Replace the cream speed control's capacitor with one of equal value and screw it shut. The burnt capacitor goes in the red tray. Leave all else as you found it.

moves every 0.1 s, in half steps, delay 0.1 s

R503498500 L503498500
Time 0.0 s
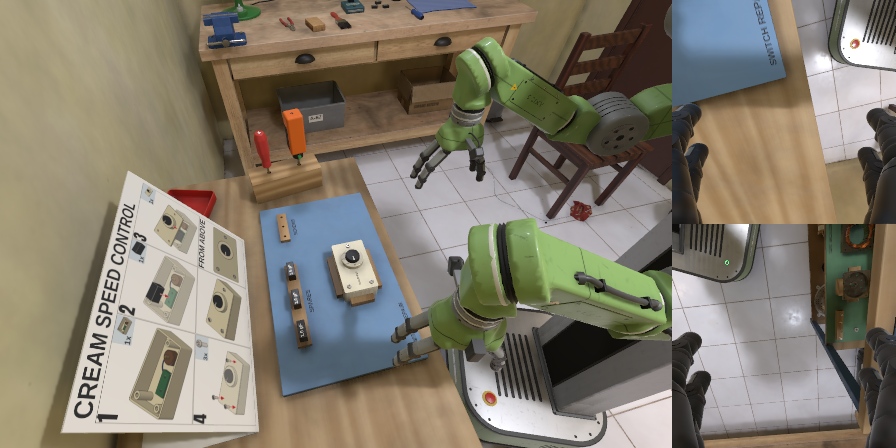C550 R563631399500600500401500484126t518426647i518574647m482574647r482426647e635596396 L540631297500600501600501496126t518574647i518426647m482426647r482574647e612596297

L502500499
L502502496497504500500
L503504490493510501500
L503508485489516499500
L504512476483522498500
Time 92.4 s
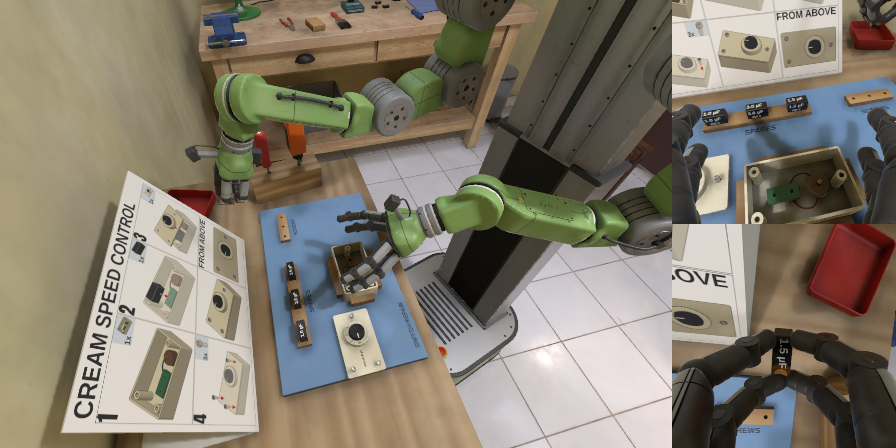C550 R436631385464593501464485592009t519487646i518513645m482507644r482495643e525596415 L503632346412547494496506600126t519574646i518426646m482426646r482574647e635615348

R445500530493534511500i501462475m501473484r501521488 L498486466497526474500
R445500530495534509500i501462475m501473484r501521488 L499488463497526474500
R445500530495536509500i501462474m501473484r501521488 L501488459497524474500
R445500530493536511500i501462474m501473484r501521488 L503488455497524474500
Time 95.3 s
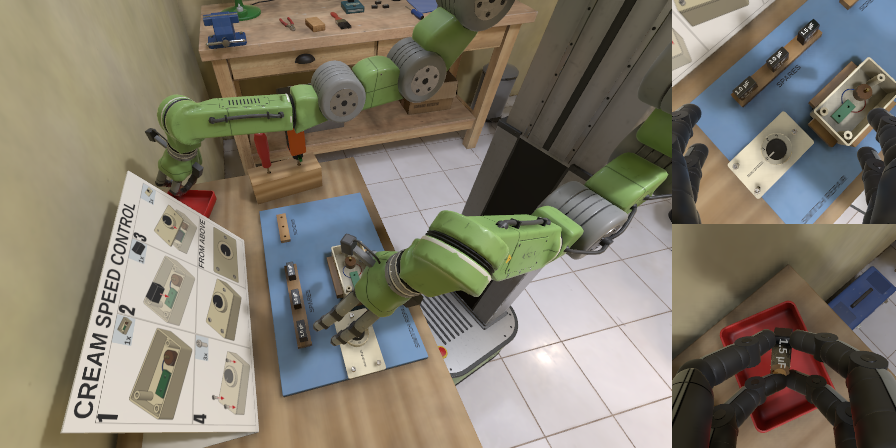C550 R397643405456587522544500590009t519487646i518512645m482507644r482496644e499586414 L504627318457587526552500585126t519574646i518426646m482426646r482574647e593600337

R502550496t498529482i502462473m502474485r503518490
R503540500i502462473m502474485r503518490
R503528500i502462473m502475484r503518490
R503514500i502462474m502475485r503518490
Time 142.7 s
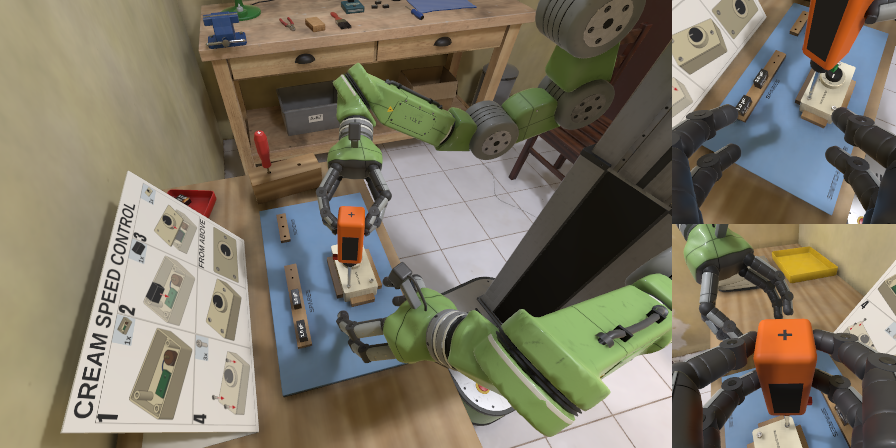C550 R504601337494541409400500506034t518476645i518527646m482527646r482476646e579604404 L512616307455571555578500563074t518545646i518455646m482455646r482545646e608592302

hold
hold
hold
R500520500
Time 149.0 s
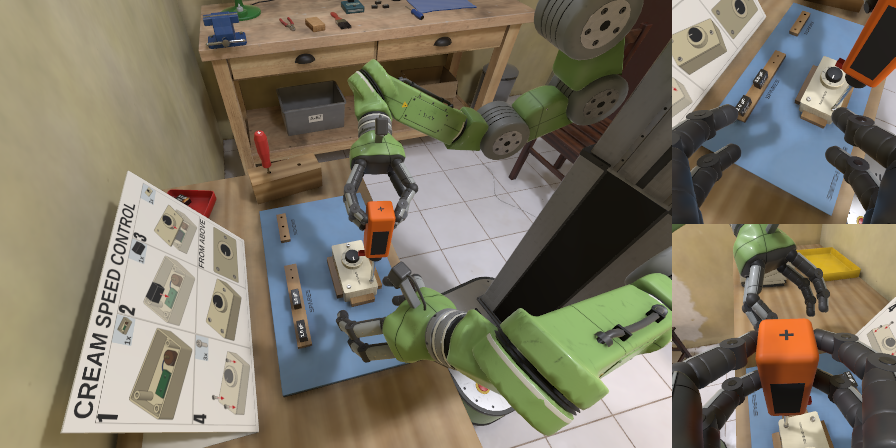C550 R516601340502541409400498497035t519477645i518527647m482527646r482477645e586605405 L511616308456571555578500563074t518545646i518455646m482455646r482545646e608591302

R500520500
Rt499534483i500448469m500449470r500547472
R500520500
hold
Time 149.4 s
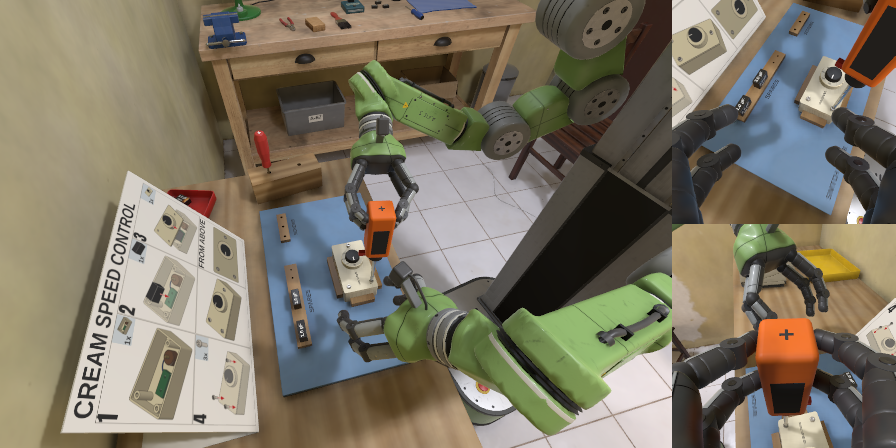C550 R516601340501540409400498497035t519477645i518527647m482527646r482477645e586605405 L512616308456571555578500563074t518545646i518455646m482455646r482545646e608591302

hold
hold
R500520500
hold
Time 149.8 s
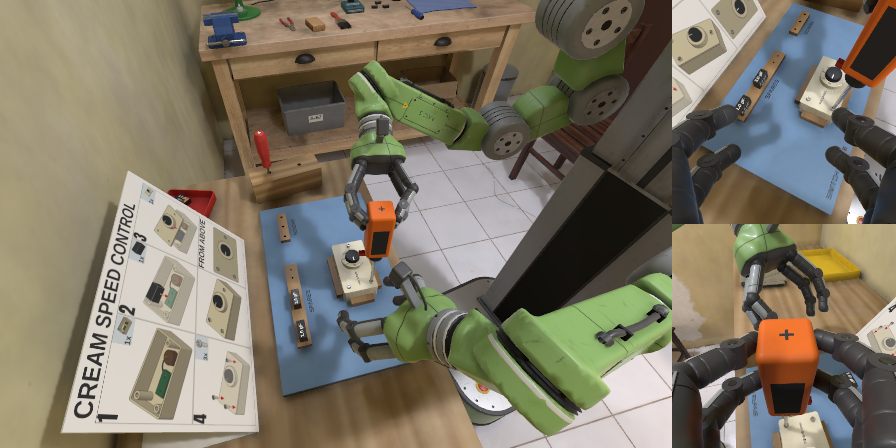C550 R516602340502540409400498497035t518477645i518527647m482527646r482477645e586605405 L512616308456571555578500563074t518545646i518455646m482455646r482545646e608592302

hold
hold
R501520502
hold
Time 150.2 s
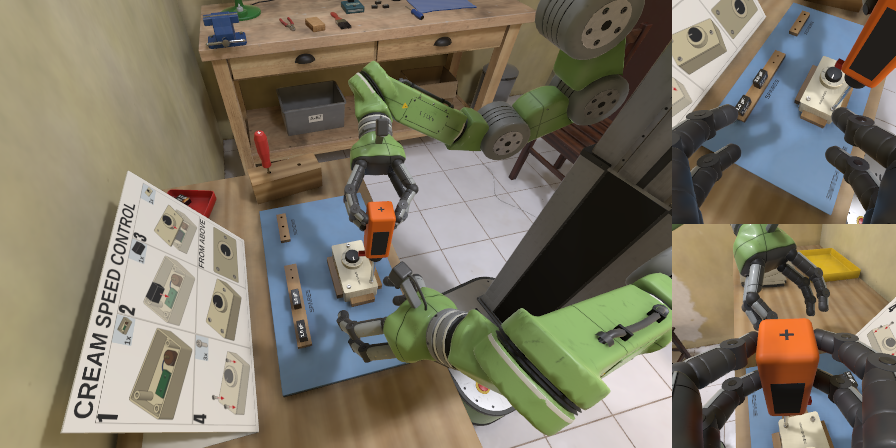C550 R516602340502540409400498497035t518477645i518528647m482527646r482477645e586605405 L512616308456571555578500563074t518545646i518455646m482455646r482545646e608592302

R500520500
hold
hold
hold
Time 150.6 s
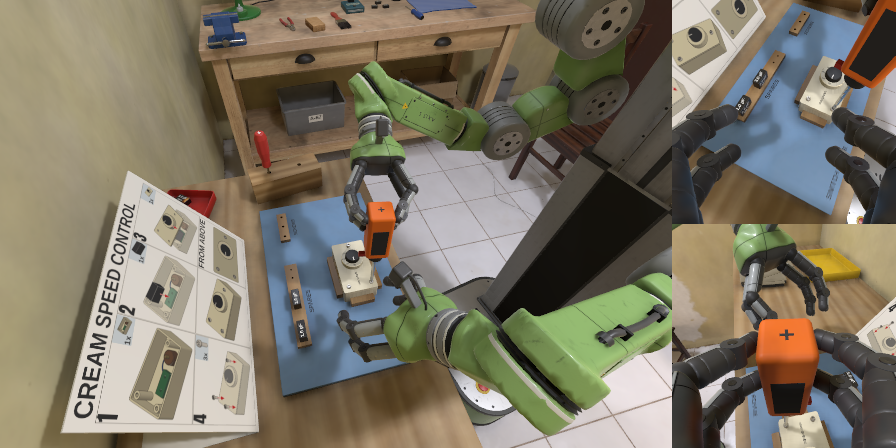C550 R516602340502540409400498497035t518477645i518528647m482527646r482477645e586605405 L512616308456571555578500563074t518545646i518455646m482455646r482545646e608591302

R501520502
hold
hold
R500520500
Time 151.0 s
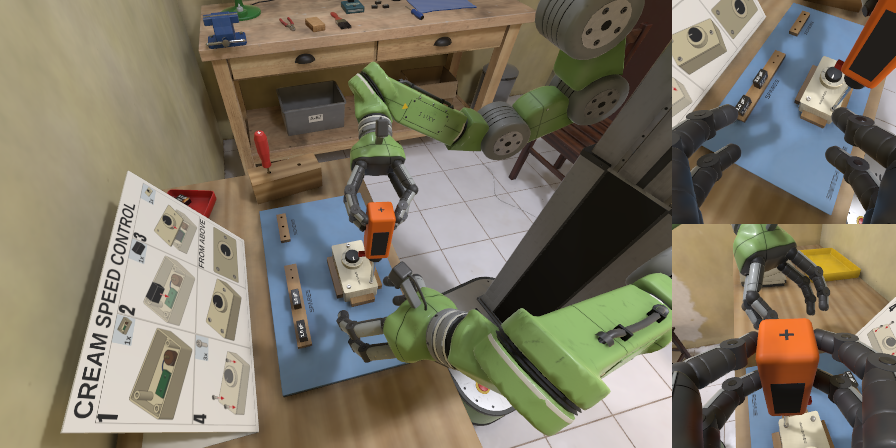C550 R516602340502540409400498497035t518477645i518527647m482527646r482477645e586605405 L512616308456571555578500563074t518545646i518455646m482455646r482545646e608591302

hold
hold
hold
hold
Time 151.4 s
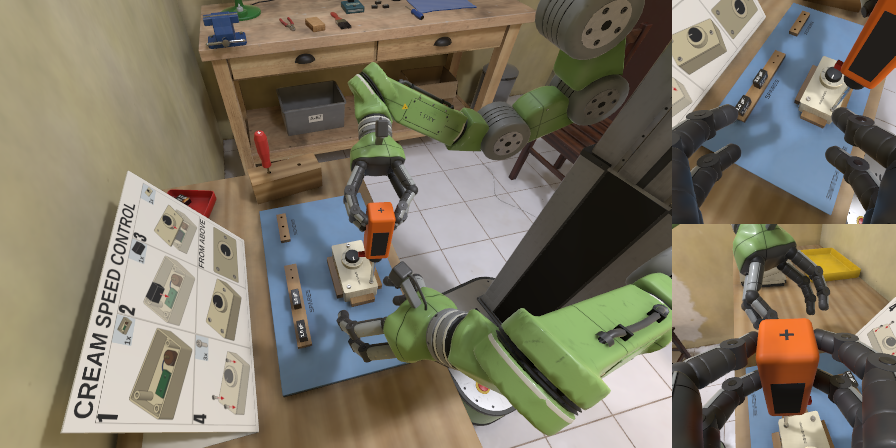C550 R516602340502540409400498497035t518477645i518528647m482527646r482477645e586605405 L512616308456571555578500563074t518545646i518455646m482455646r482545646e608591302

hold
hold
hold
hold
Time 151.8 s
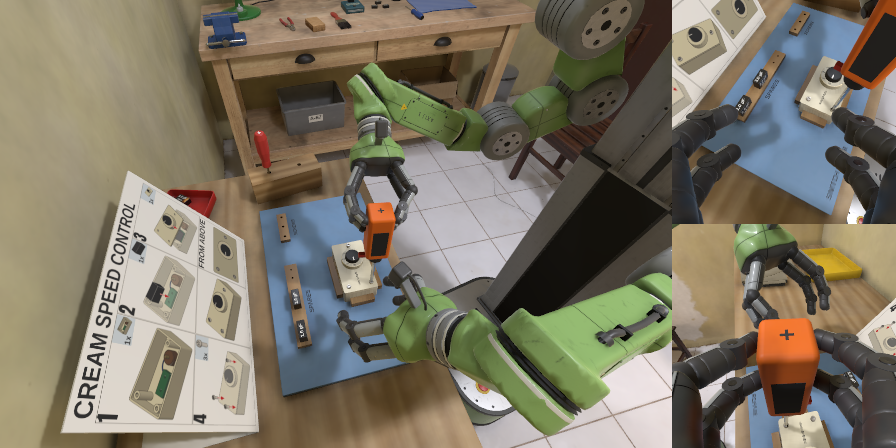C550 R516603340502540409400498497034t518477645i518527647m482528646r482477645e585605405 L512616308456571555578500563074t518545646i518455646m482455646r482545646e608591302

R501518502
hold
hold
hold
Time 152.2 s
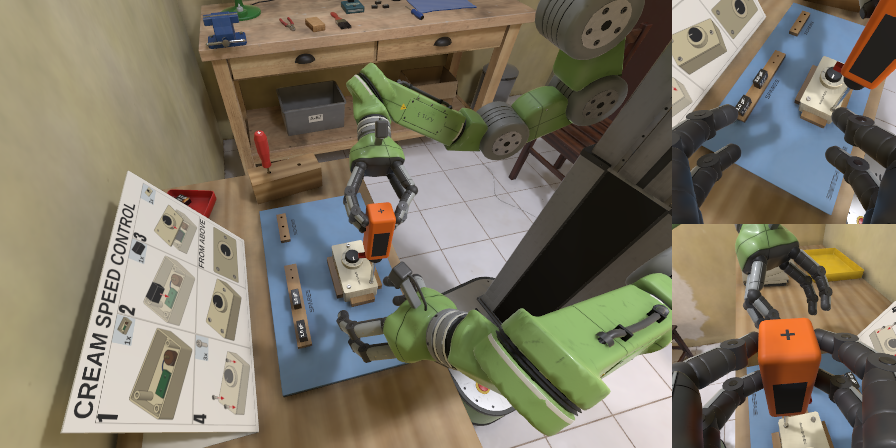C550 R516603340503540409400498496034t518477645i518528647m482528647r482478644e585605405 L512616308456571555578500563074t518545646i518455646m482455646r482545646e608591302

hold
R498510501503496498500
R498504501503488498500 L500500500
R498498501503484498500
R498494501502484499500
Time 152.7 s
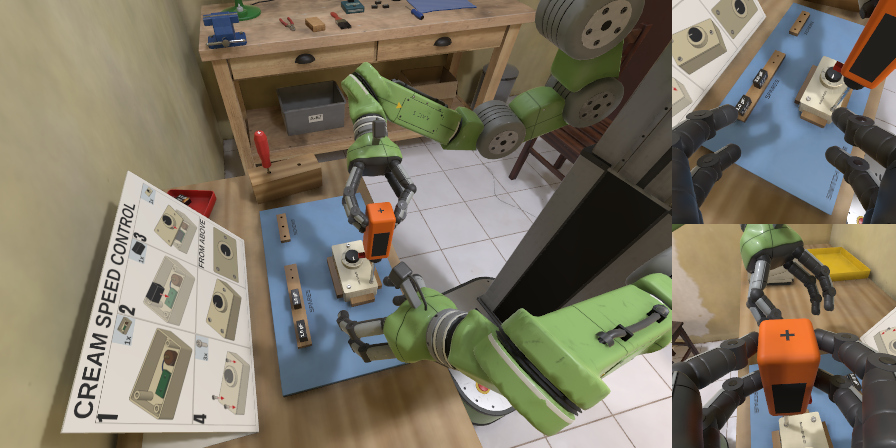C550 R516602340508541409400498491034t518477645i518528647m482528647r482477645e582604405 L512616308456571555578500563074t518545646i518455646m482455646r482545646e608592302

R501488502500490500500
R504482502
R504484502
hold
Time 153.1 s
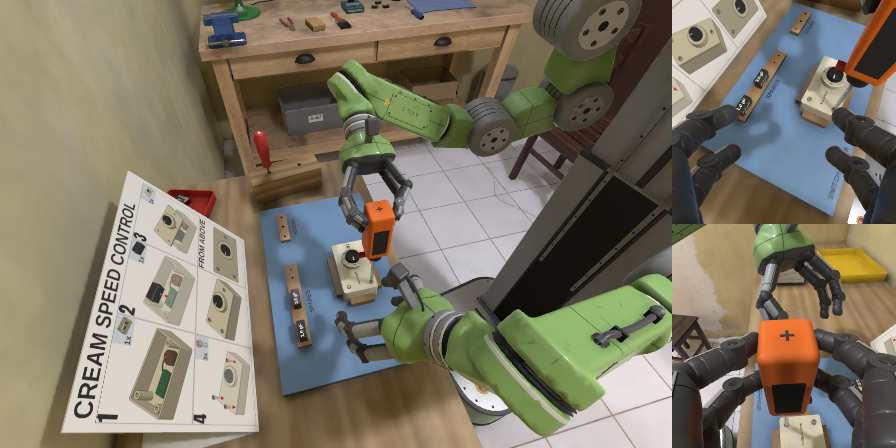C550 R515601340515541410401499483035t518477645i518528647m482528647r482477645e578602405 L511616308456571555578500563074t518545646i518455646m482455646r482545646e608592302

hold
hold
hold
hold
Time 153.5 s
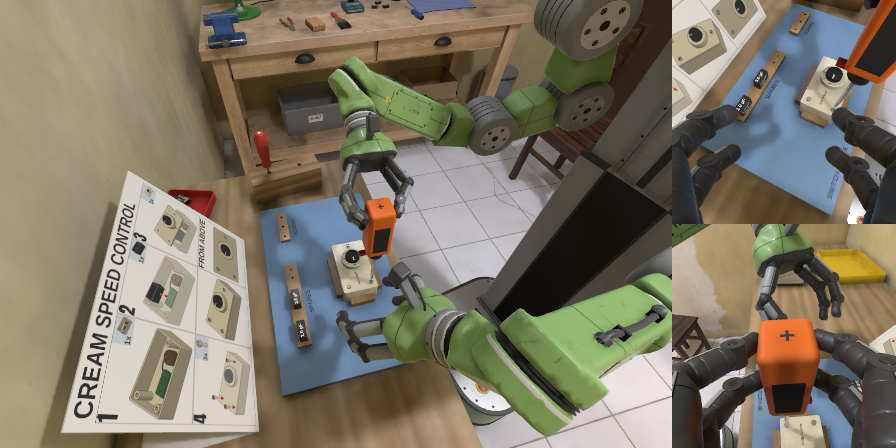C550 R515600340515542410401499483035t518477645i518528647m482528647r482477645e578601405 L511616308456571555578500563074t518545646i518455646m482455646r482545646e608591302

hold
R503498500
hold
hold
hold
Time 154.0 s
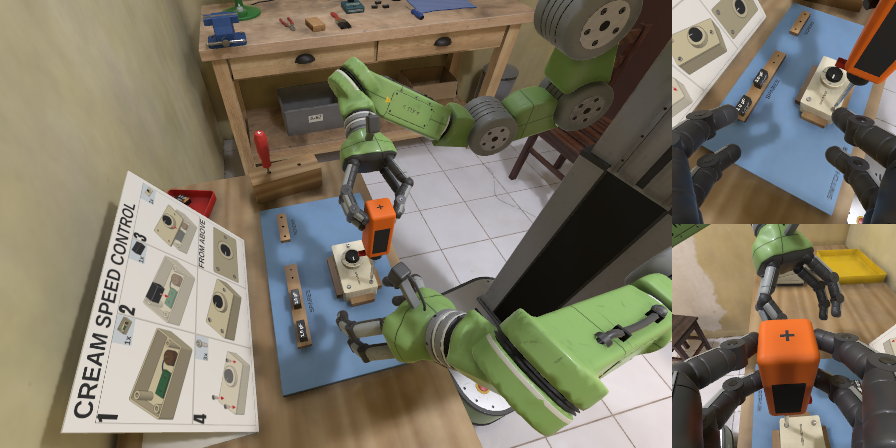C550 R515600340515542410401499483035t518477645i518528647m482528647r482477645e578601405 L511616308456571555578500563074t518545646i518455646m482455646r482545646e608591302

R501476502
R499456508500502500500
R489460531500510500500
R479478554500520500500
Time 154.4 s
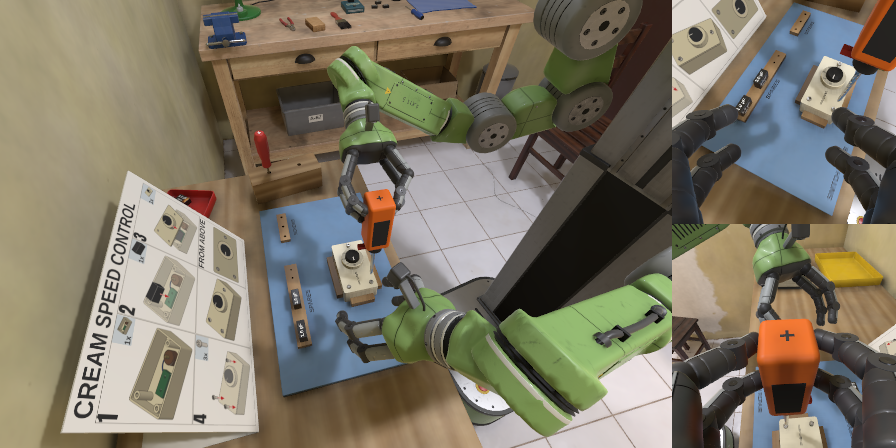C550 R515595341514542410401499484034t518477645i518528647m482528647r482477645e577599405 L511616308456571555578500563074t518545646i518455646m482455646r482545646e608591302

R472490568500526500500
R470496572498528501500
R472502568498526501500
R476508560500524500500
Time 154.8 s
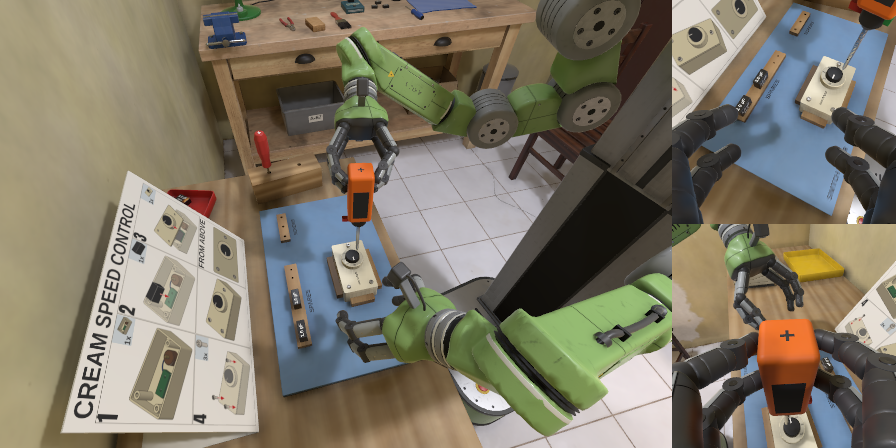C550 R508593356496541409400499503034t518477645i518528647m482528647r482477645e579599408 L511616308456571555578500563074t518545646i518455646m482455646r482545646e608591302

R484522538500516500500
R494532518
R501522504
hold
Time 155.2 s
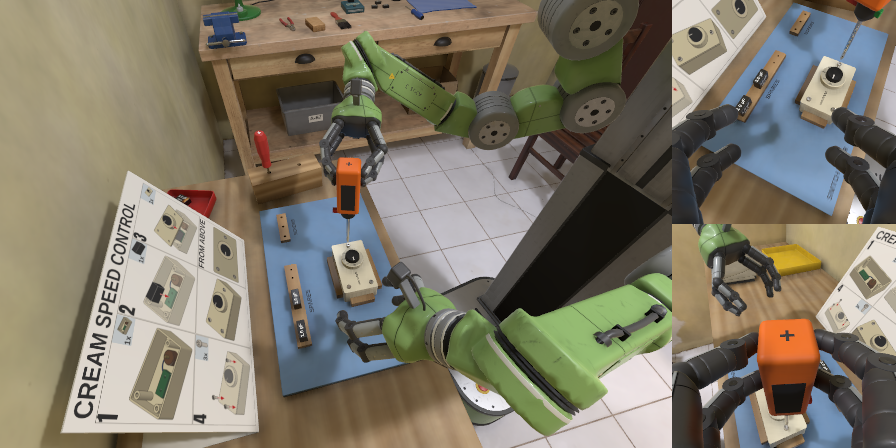C550 R504598363488541410401499512034t518477645i518528647m482528647r482477645e582602410 L511616308456571555578500563074t518545646i518455646m482455646r482545646e608591302

R503498500
hold
R503500500
R504508499
R506516501
R504516502
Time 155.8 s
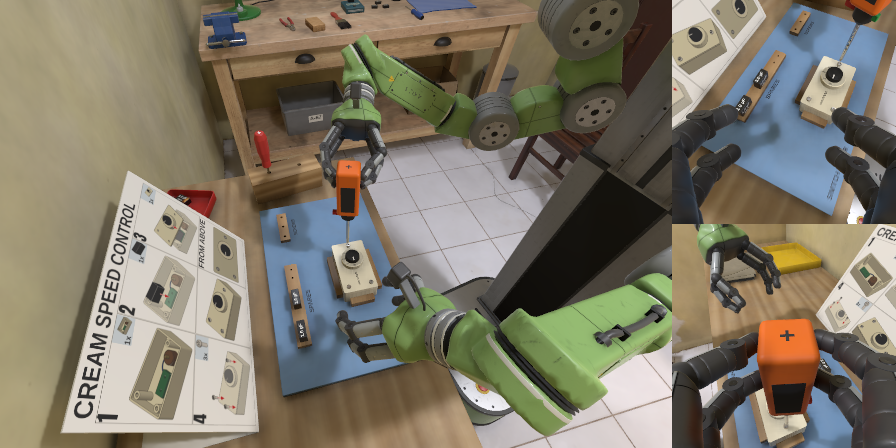C550 R504600363488541410401499512034t518477645i518528647m482528647r482477645e583602410 L511616308456571555578500563074t518545646i518455646m482455646r482545646e608592302

R503514500t501534483m500448469r500547471
R503516500
R502520499502500499500
R500520500
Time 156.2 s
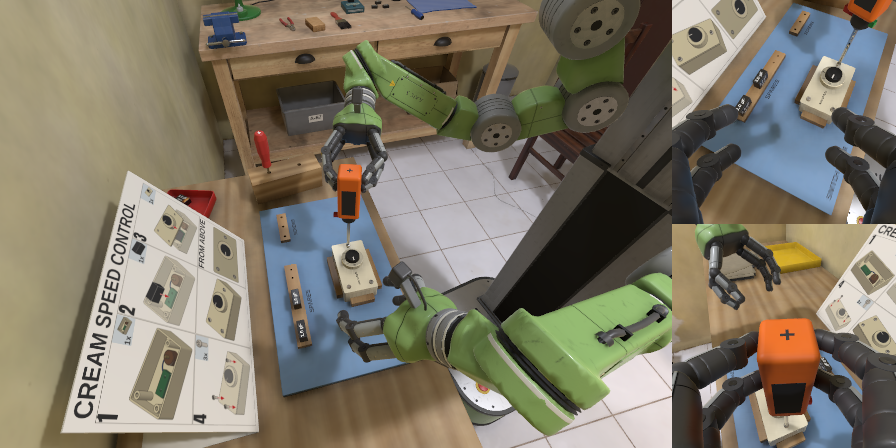C550 R505602363488540409401498513034t519477645i518528647m482528647r482477645e584603410 L512616308456571555578500563074t518545646i518455646m482455646r482545646e608591302

Ri500448468r500546472
hold
R500520500
hold
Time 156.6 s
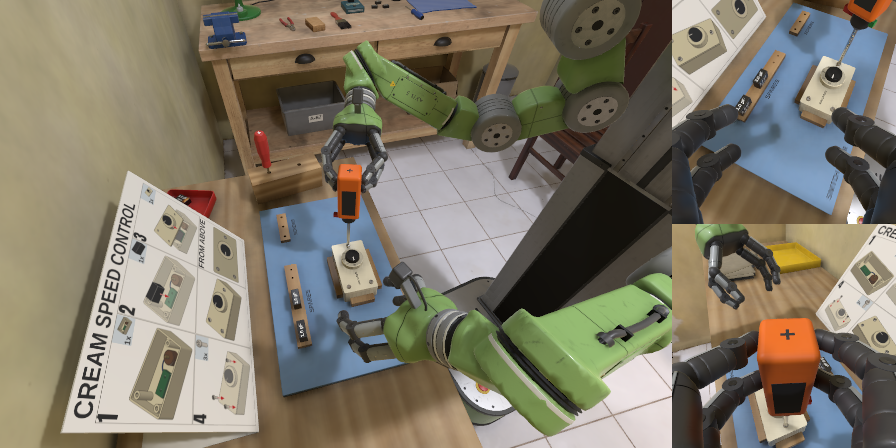C550 R504602363488540409401498513034t519477645i518528647m482528647r482477645e583603410 L512616308456571555578500563074t518545646i518455646m482455646r482545646e608591302

hold
hold
hold
hold
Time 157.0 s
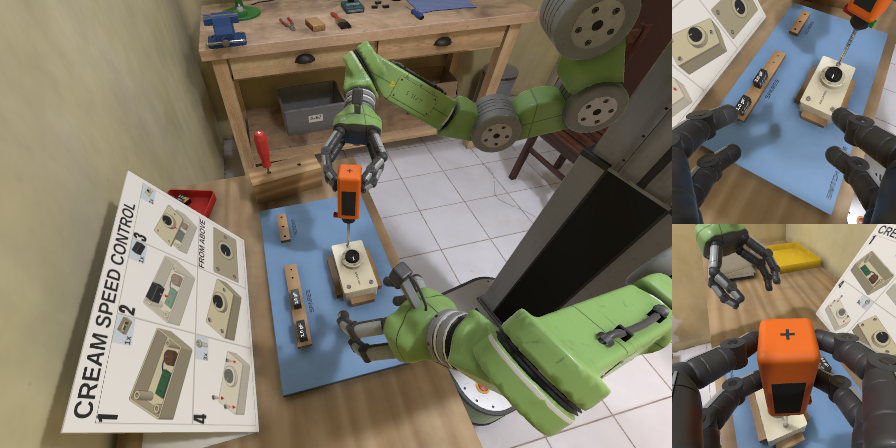C550 R504602363488540409401498513034t519477645i518528647m482528647r482477645e583603410 L512616308456571555578500563074t518545646i518455646m482455646r482545646e608592302

hold
R502520499
hold
hold
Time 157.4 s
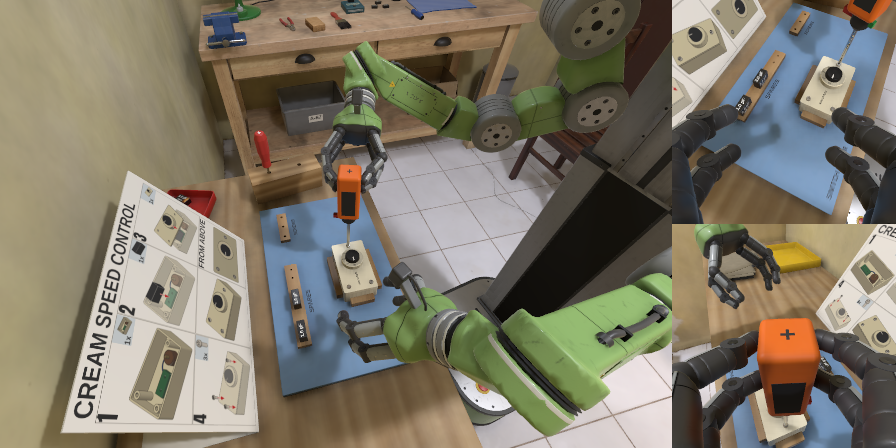C550 R504602363488540409401498513034t519477645i518528647m482528647r482477645e583603410 L512616308456571555578500563074t518545646i518455646m482455646r482545646e608592302

hold
hold
R501520502
hold
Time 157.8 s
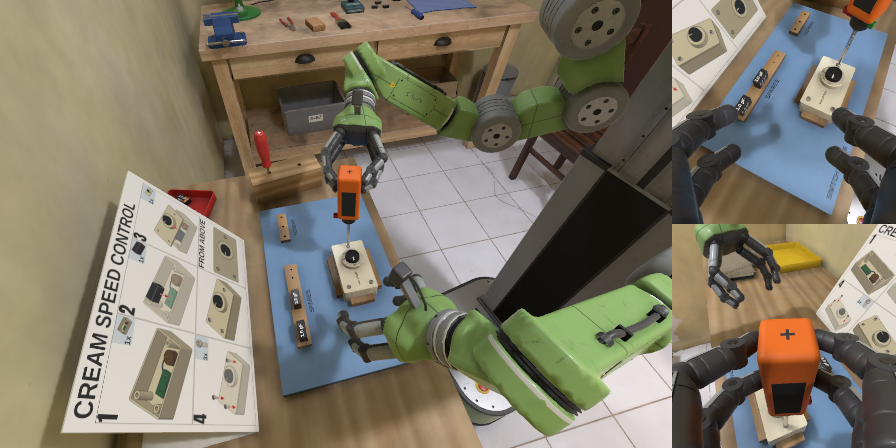C550 R504602363488540409401498513034t519477645i518528647m482528647r482477645e583604410 L512616308456571555578500563074t518545646i518455646m482455646r482545646e608591302

hold
hold
hold
R500520500
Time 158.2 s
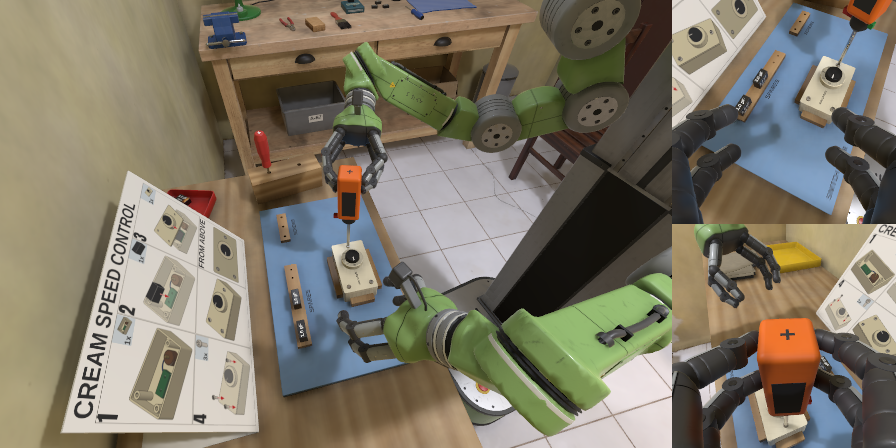C550 R504602363488540409401498513034t519477645i518528647m482528647r482477645e584604410 L512616308456571555578500563074t518545646i518455646m482455646r482545646e608591302

hold
hold
hold
hold
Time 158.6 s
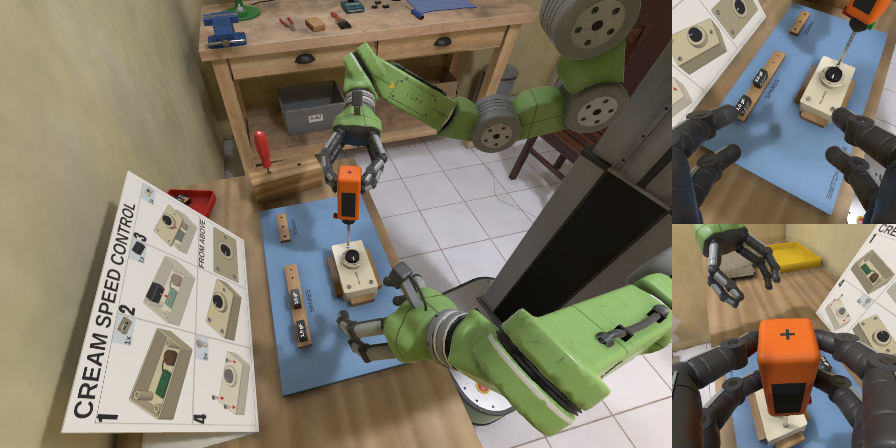C550 R504603363488540409401498513034t519477645i518528647m482528647r482477645e583604410 L512616308456571555578500563074t518545646i518455646m482455646r482545646e608591302

hold
hold
hold
hold
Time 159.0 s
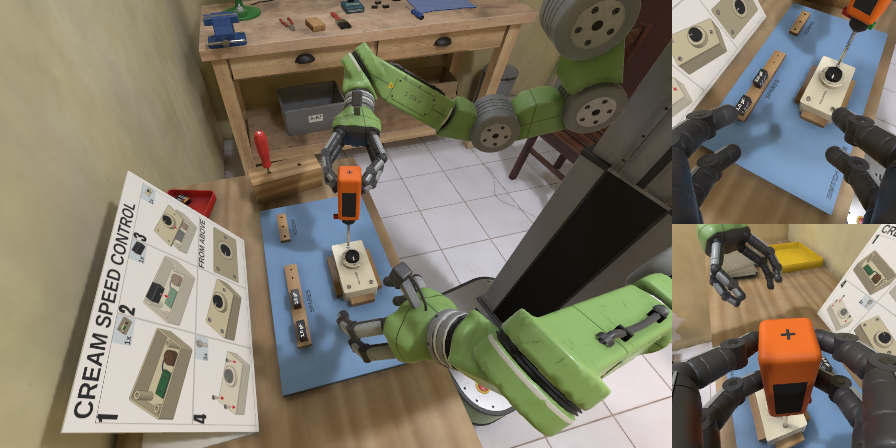C550 R504603363489540409401497511034t519477645i518528647m482528647r482478644e583603410 L512616308456571555578500563074t518545646i518455646m482455646r482545646e608591302

hold
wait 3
R500510500502496496500
R500504500502490496500
R498500501502486499500
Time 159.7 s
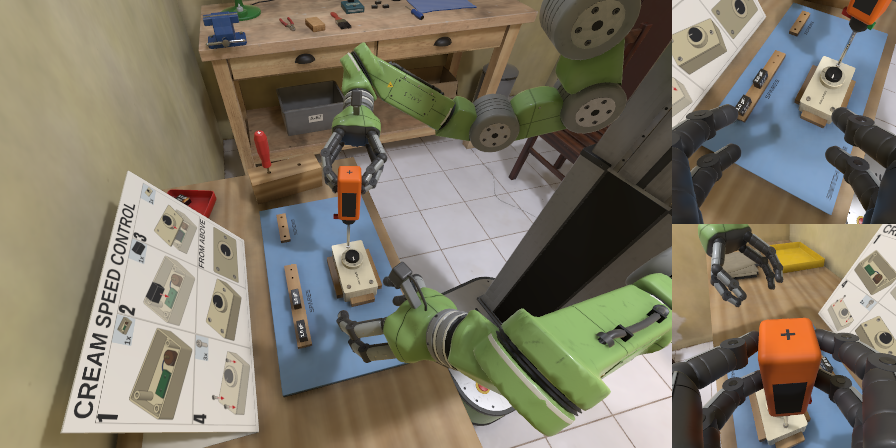C550 R504603363490540409401498510034t519477645i518528647m482528647r482478644e582603410 L512616308456571555578500563074t518545646i518455646m482455646r482545646e608591302

R498496501502486499500
R501488502502490499500
R506482501
R506484501
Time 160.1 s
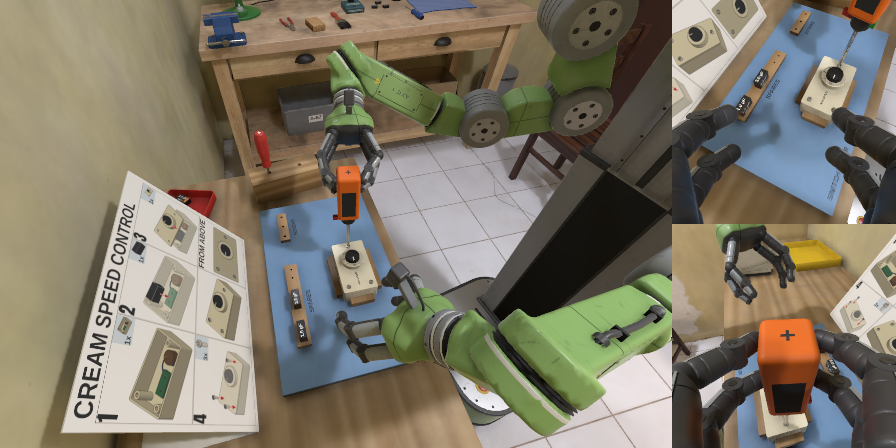C550 R504602363500542409400499500034t519477645i518528647m482528647r482477645e577600411 L511617308456571555578500563074t518545646i518455646m482455646r482545646e608592302

hold
hold
hold
R498468507500504500500
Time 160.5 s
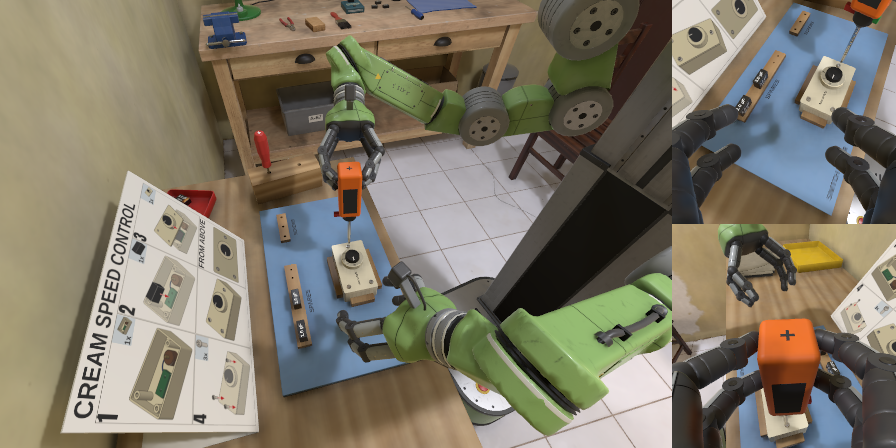C550 R504600363500542409400499499034t519477645i518528647m482528647r482477645e577599411 L511616308456571555578500563074t518545646i518455646m482455646r482545646e608591302

R494442518500508500500
R487452538498520501500
R480478556498532501500
R476490567500538500500
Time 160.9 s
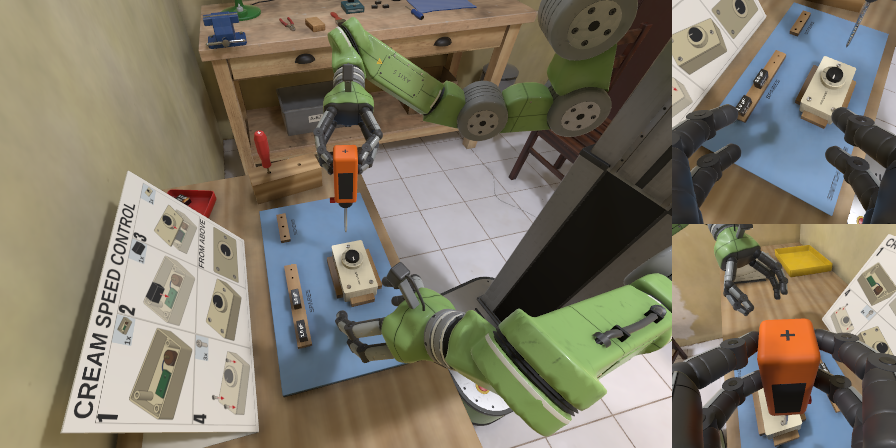C550 R502593367493542409400499507034t519477645i518528647m482528647r482477645e576597412 L511616308456571555578500563074t518545646i518455646m482455646r482545646e608591302

R473494569500538500500
R472496568500538500500
R472496568501540502500
R473494567501540502500
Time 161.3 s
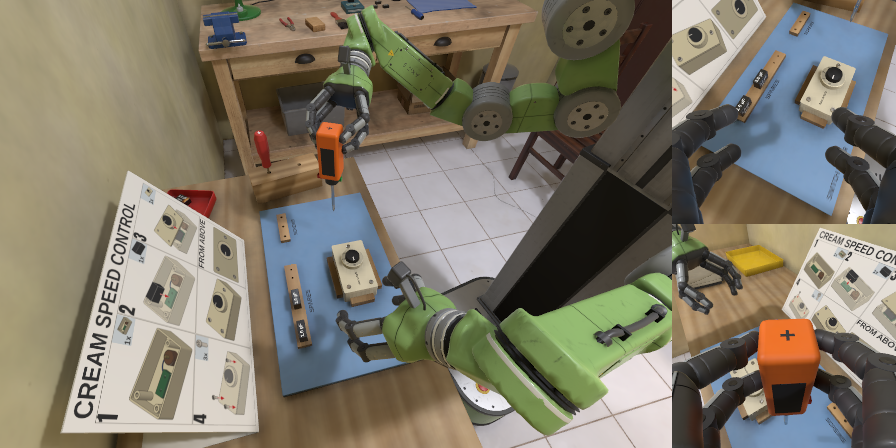C550 R495591382469541415406499534034t519477645i518528647m482528647r482477645e581599414 L511616308456571555578500563074t518545646i518455646m482455646r482545646e608591302

R473494567501540502500
R473496567500538500500
R472496568500538500500
R472496568501540502500
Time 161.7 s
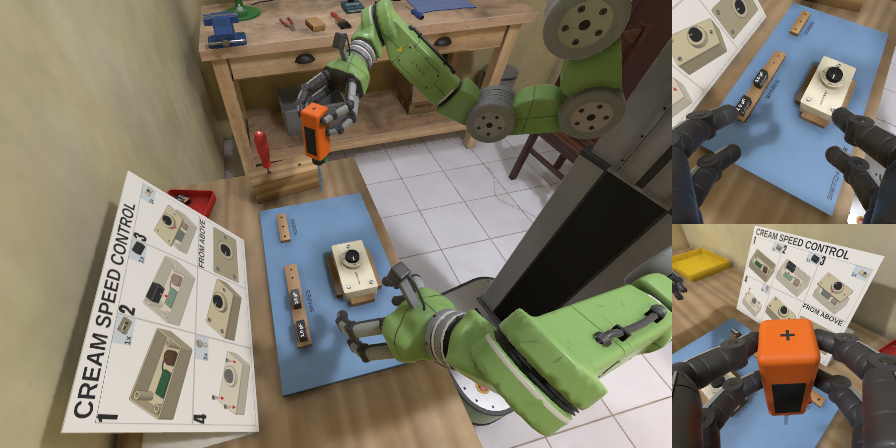C550 R488591397446542427419499559034t519477645i518528647m482528647r482477645e584601415 L511616308456571555578500563074t518545646i518455646m482455646r482545646e608591302

R471494566500540503500
R472494565500540503500
R472494565500540500500
R471496566500540500500
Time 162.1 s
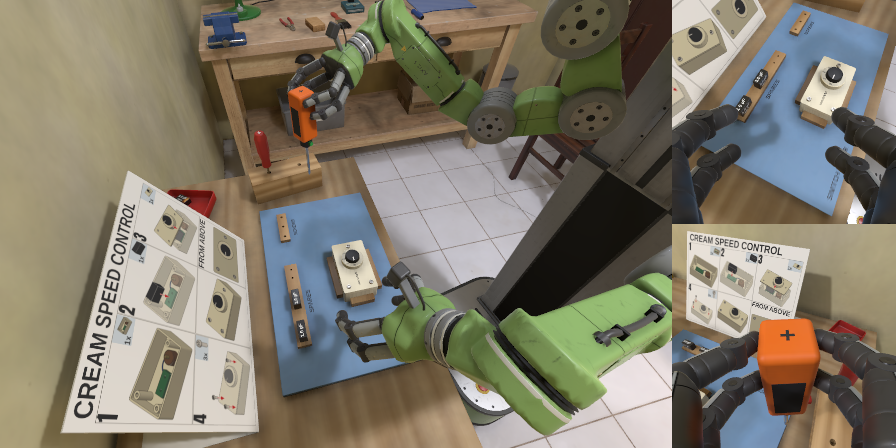C550 R481590412427541445439498579034t519477645i518528647m482528647r482477645e586602415 L511616308456571555578500563074t518545646i518455646m482455646r482545646e608591302

R471496563501538502500
R477506551501532502500
R486516537501524502500
R494512518500514500500
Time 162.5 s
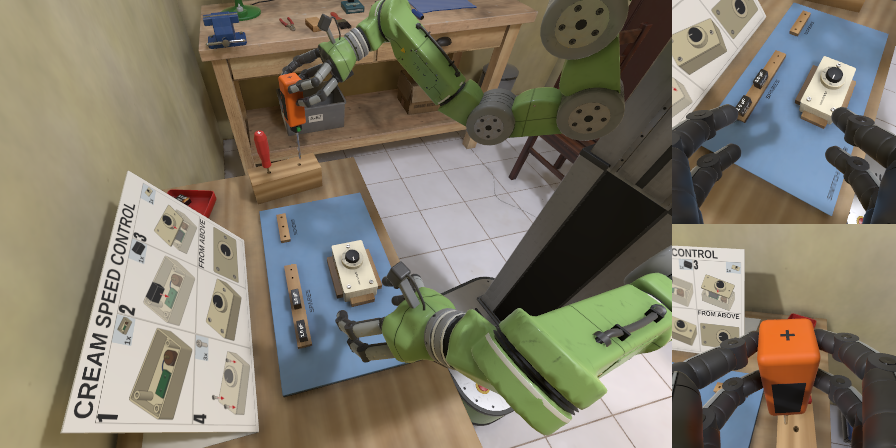C550 R474591426415541466462498592034t519477645i518528647m482528647r482477645e586603416 L511616308456571555578500563074t518545646i518455646m482455646r482545646e608591302

R501502504
hold
hold
hold
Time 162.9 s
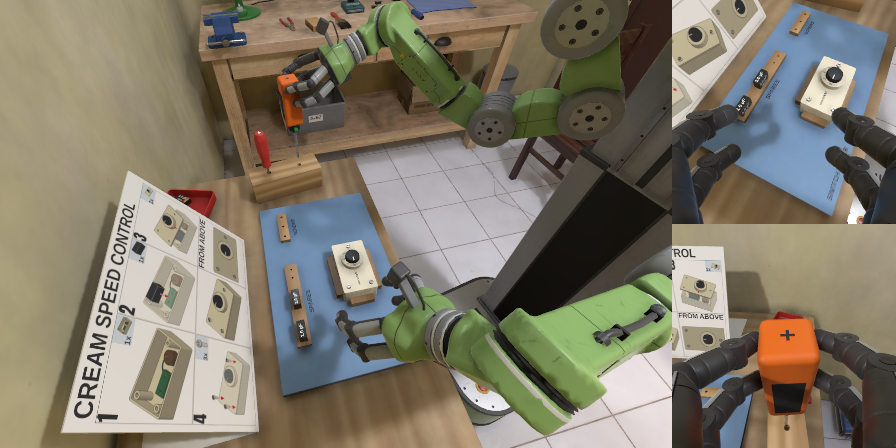C550 R473592428414541471468499595034t519477645i518528647m482528647r482477645e587604415 L511616308456571555578500563074t518545646i518455646m482455646r482545646e608591302

hold
hold
R503496498
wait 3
R503512500
R502526503
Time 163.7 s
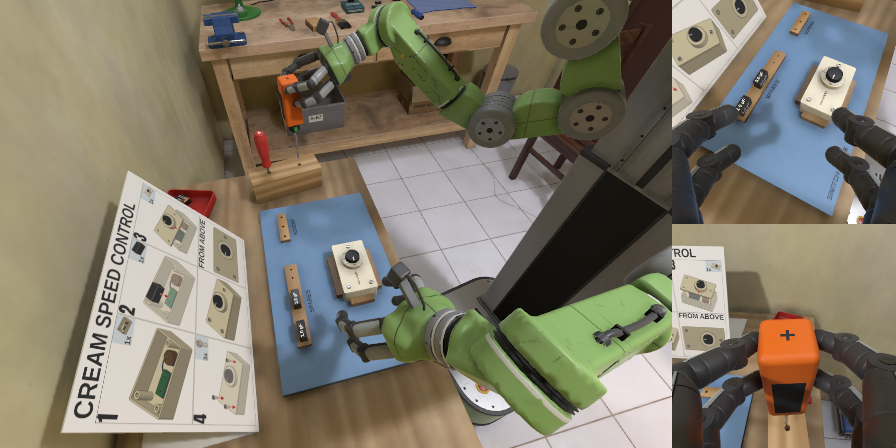C550 R473592428414541471468498595034t519477645i518528647m482528647r482477645e587604415 L511616308456571555578500563074t518545646i518455646m482455646r482545646e608592302

R504530502
R503526500
R504534499
R504542499
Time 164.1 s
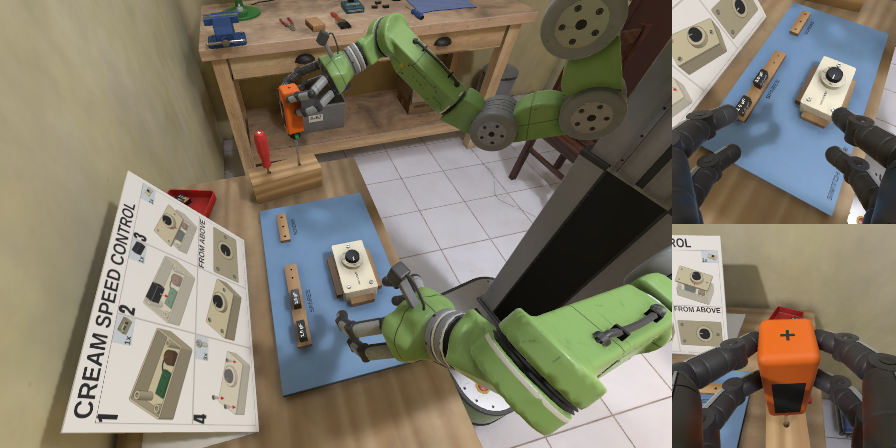C550 R472599428414541471468498595034t519477645i518528647m482528647r482477645e588607414 L511616308456571555578500563074t518545646i518455646m482455646r482545646e608591302

R504552499
R503554500
R503544500i500448469r500547471
R504528499
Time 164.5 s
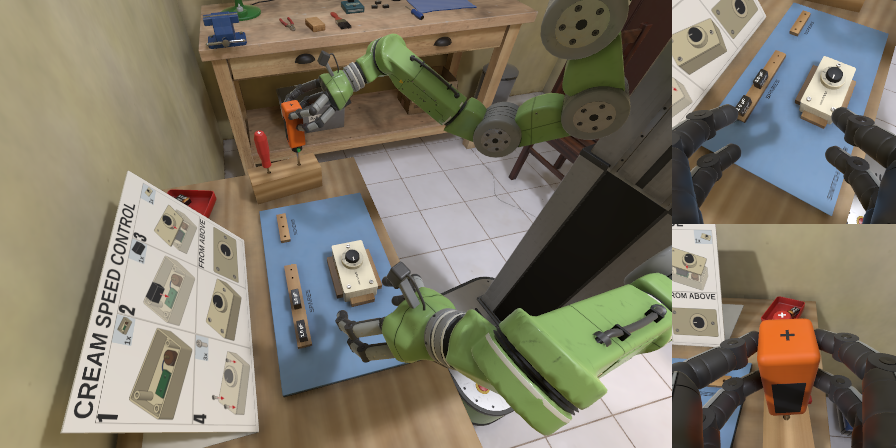C550 R472610428414541471468498595034t519477645i518528647m482528647r482477645e591610413 L511616308456571555578500563074t518545646i518455646m482455646r482545646e608592302

R504512499
hold
hold
R502498499t500518493i500470489m500470489r500527489
Rt500499500i500499500m500499500r500501500
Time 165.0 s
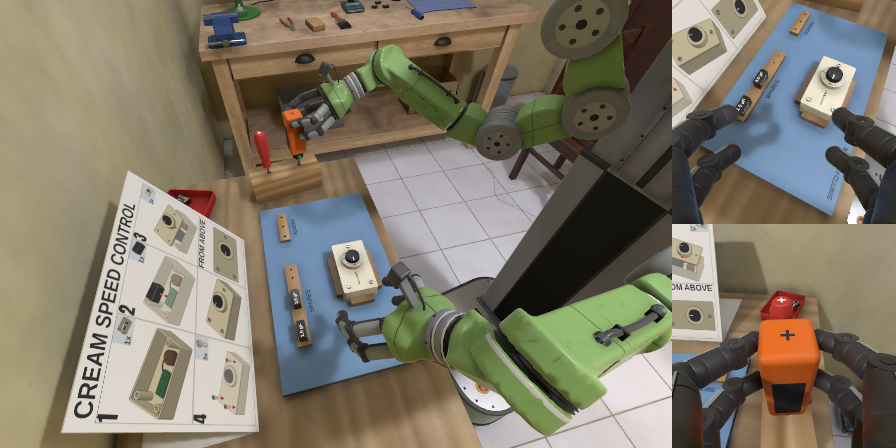C550 R473614429414541471468498595034t519477645i518528647m482528647r482477645e592611412 L511616308456571555578500563074t518545646i518455646m482455646r482545646e608592302

Ri500501500m500501500r500499500
Rt500499500i500501500m500501500r500499500
Rt500499500i500501500m500501500r500499500
Rt500498500i500501500m500502500r500499500
Rt500490501i500507500m500507500r500490501
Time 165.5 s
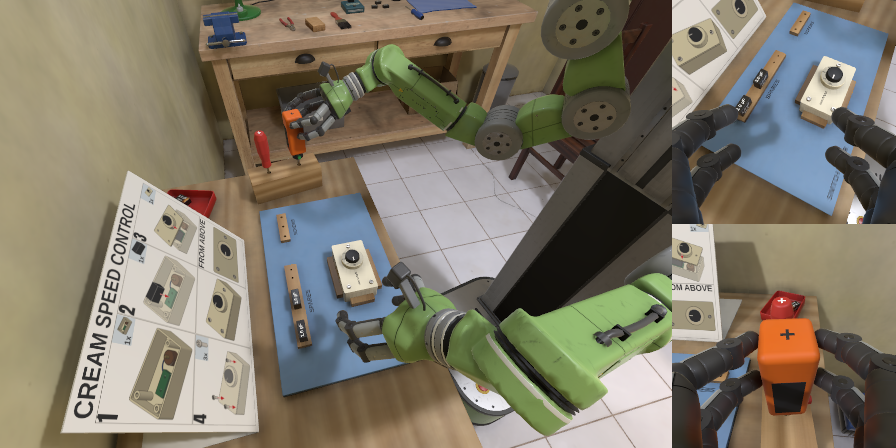C550 R472614428414541471468498595041t519474645i518531647m482531647r482474645e592611412 L511616308456571555578500563074t518545646i518455646m482455646r482545646e608592302

Rt500484501i500513499m500513499r500482501
Rt500483501i500514499m500513499r500482501
hold
Ri500504500
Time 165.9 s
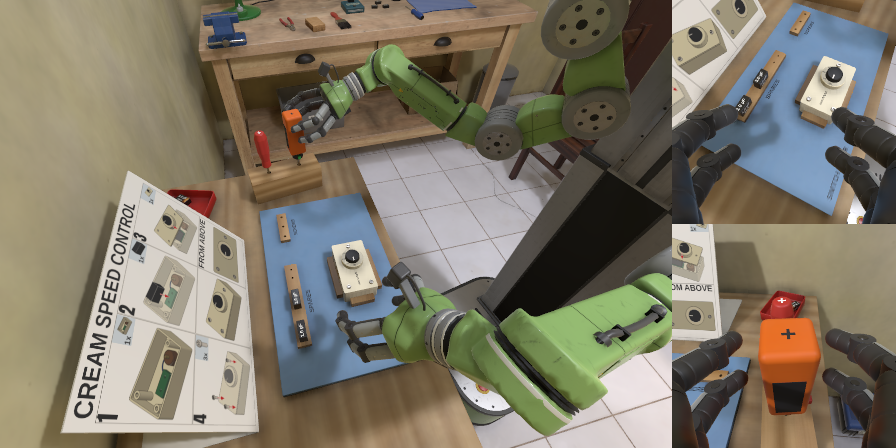C550 R472614428414541471468498595069t519458646i518543647m482543646r482458647e592611412 L511616308456571555578500563074t518545646i518455646m482455646r482545646e608592302

Rm500502500
R515492503
R540480512
R556472517
